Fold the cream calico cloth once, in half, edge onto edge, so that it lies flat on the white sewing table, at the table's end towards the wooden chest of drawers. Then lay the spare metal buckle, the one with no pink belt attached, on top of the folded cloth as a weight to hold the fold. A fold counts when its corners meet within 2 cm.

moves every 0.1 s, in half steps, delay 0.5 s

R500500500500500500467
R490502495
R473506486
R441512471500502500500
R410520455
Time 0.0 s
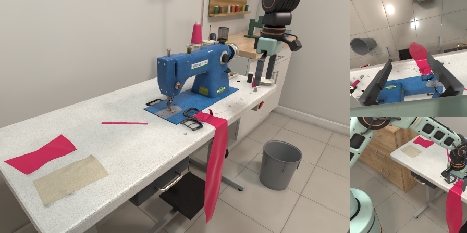C529 R576570428500600500433500426080e598453355

R387526445500504500500
R375530438
R373530438500504500500
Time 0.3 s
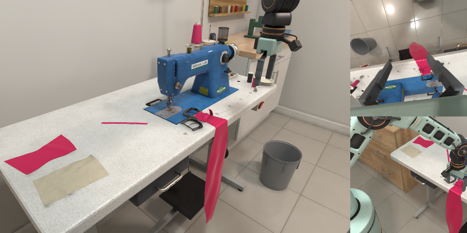C529 R575570428500600500433500426076e597453355

R372532436
R372530436500502500500
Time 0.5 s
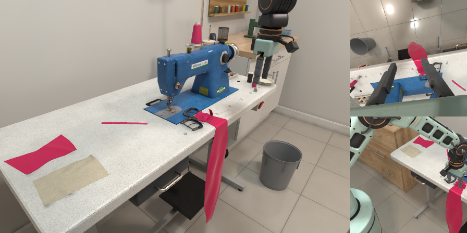C529 R567572424500600500432500426047e593453354

R372530436500502500500
R370530436500504500500
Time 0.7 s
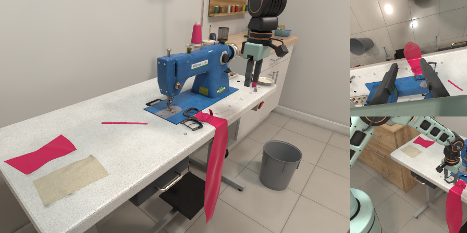C529 R559574420500600500432500427047e588453353

R371530438
R373530438500504502500
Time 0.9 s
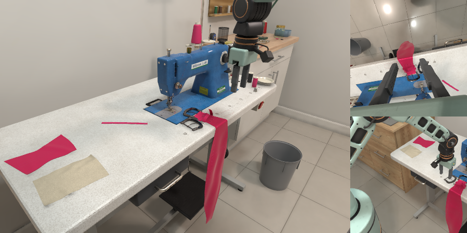C529 R548577415500600500431500427047e581454353

R373530438
R372530436500504502500
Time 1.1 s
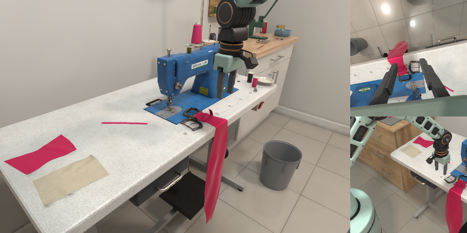C529 R537580409500600500431500428047e575456351

R372530436
R372530436500504500500
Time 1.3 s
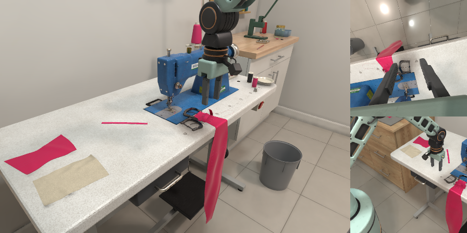C529 R522583402501600500430500429047e567458350

R373530438
R371530438500504500500
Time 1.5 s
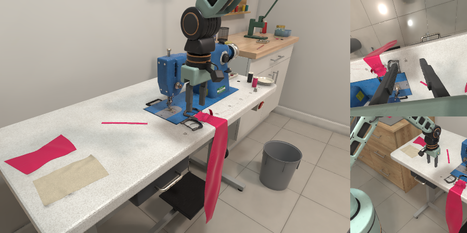C529 R514585398500600500429500429047e561461349

R372530436
R372530436
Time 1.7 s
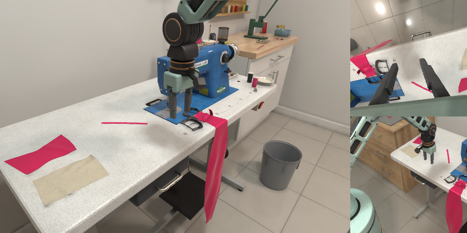C529 R502588392500600500428500430047e553465347

R372530436500502502500
R375532438500504502500
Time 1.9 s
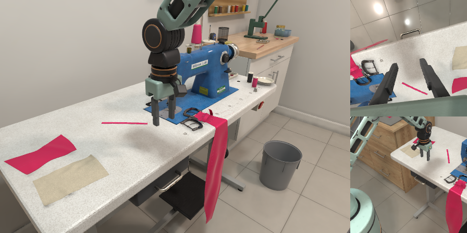C529 R491591387500600500428500431047e546469344

R377534440
R389542447
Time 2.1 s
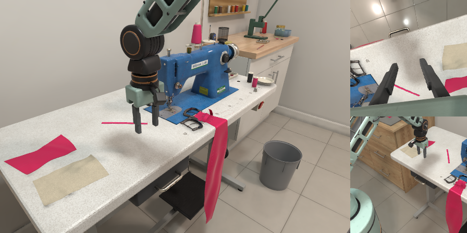C529 R477594380501600500427500432047e539474342

R404552454502502500500
R429552466
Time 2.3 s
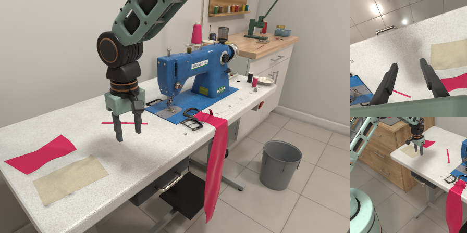C529 R465597374501600500427500432047e532480339

R450544474500502502500
R471528486
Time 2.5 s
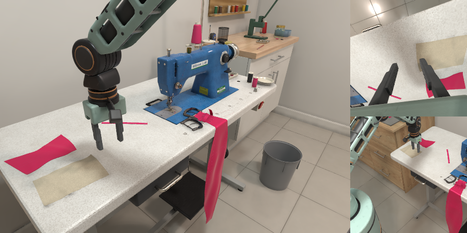C529 R457599370500600500426500433047e526488336

hold
hold
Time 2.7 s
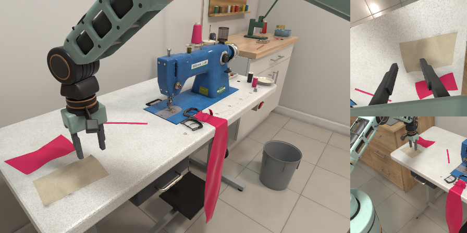C529 R445604365501600500425500434047e520497333

hold
hold
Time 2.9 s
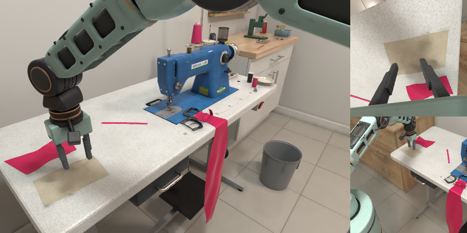C529 R441608363501600500425501434047e517504331

hold
R500502500
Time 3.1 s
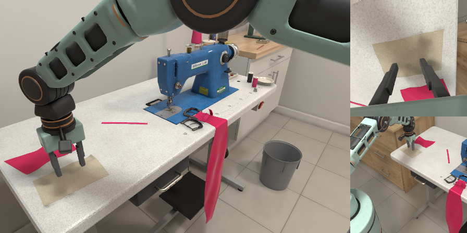C529 R438610361500600500425500434047e516506331

R500506500
R498510500
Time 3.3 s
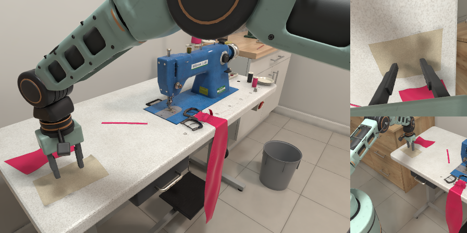C529 R438610361500600500425500434047e516506331

R498512500
R498514498
R500514498
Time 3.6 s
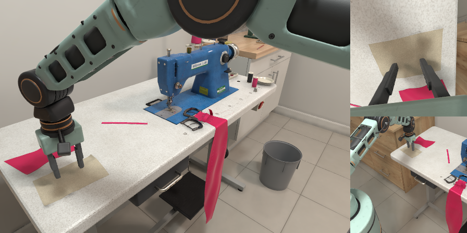C529 R438610361500600500425500434047e516506331

R500512500
R500510500
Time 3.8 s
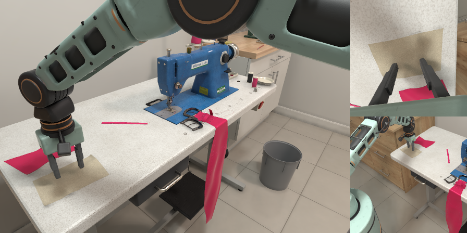C529 R438611361500600500425500434047e516507331

R500512500
R500512500
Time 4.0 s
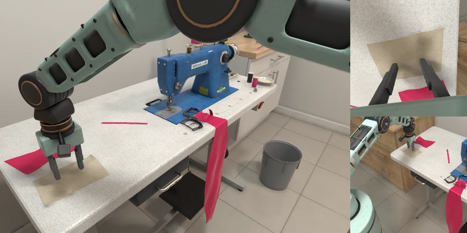C529 R438612361500600500425500434047e516508331

R500510500
R500498500
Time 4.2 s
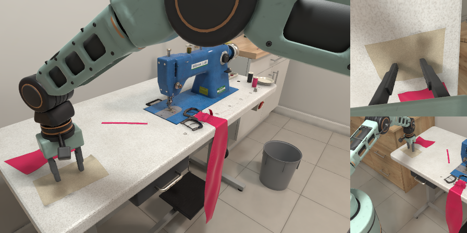C529 R438614361500600500425500434047e515509331

hold
hold
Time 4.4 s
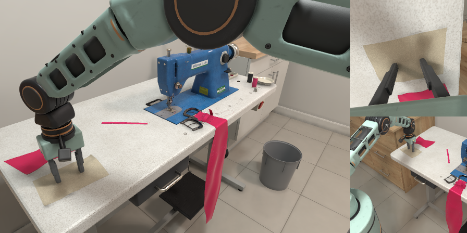C529 R438615361500600500425500434047e515510331

R502500500
hold
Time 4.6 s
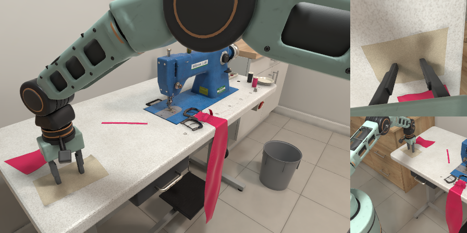C529 R438615361500600500425500434046e515510331

hold
R500504500
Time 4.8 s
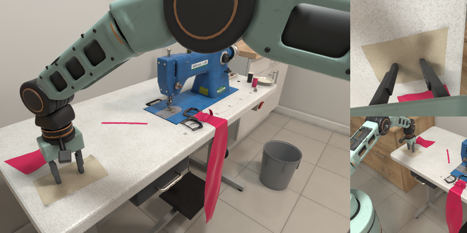C529 R438615361500600500425500434047e515510331

R500510500500502500490
R502512498500502500490
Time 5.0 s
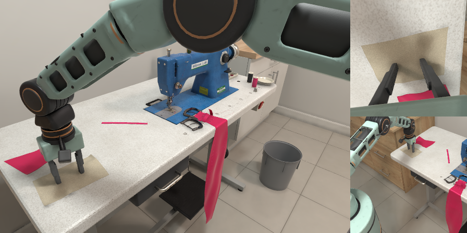C529 R438615361500600500425500434047e515510331

R502514498500500500490
R500512498500500500490
R500510500500500500490
R500510500
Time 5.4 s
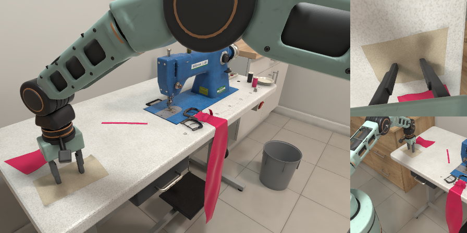C529 R438615361500600500425500434046e515510331

R502508500500500500492
R502510500
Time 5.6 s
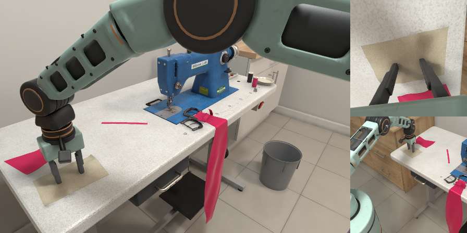C529 R438616361500600500424500435036e515511331

R500506500500500500495
R500508500
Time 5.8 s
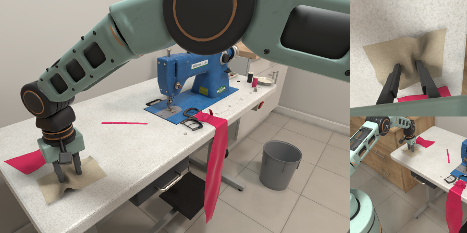C529 R438617361500600500424500435027e515511331

R500506500500500500495
R502508498500500500495
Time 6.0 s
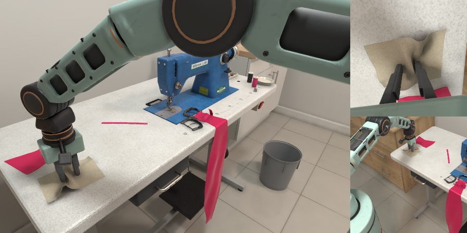C529 R438617361500600500424500435016e515512331

R502506498
hold
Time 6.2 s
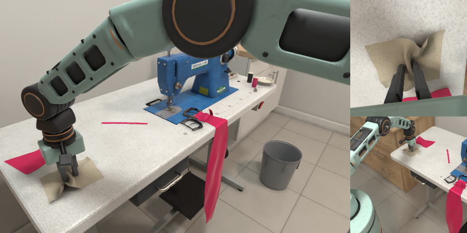C529 R438618361500600500424500435013e515512331

hold
R500498498494500504500
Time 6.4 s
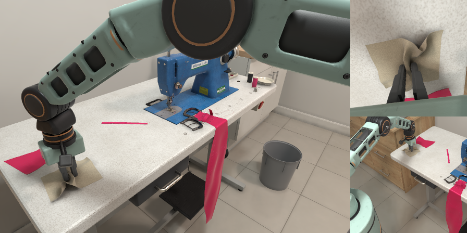C529 R438618361500600500424500435007e515513331

R498488496489500511500
R494468495482500520500
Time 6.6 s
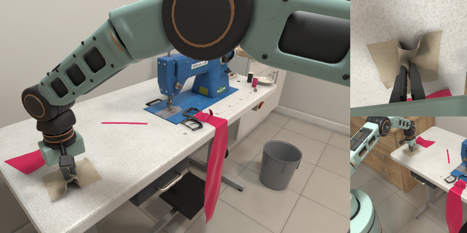C529 R438618361500600500424500435006e515512331

R491448493476500528500
R489438489471500535500
R487440489469500537500
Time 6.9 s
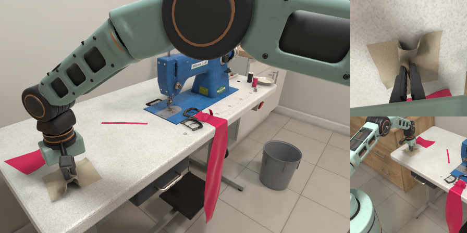C529 R438618361499600500424499435006e515512331

R485442487467500537500
R485444487467500537500
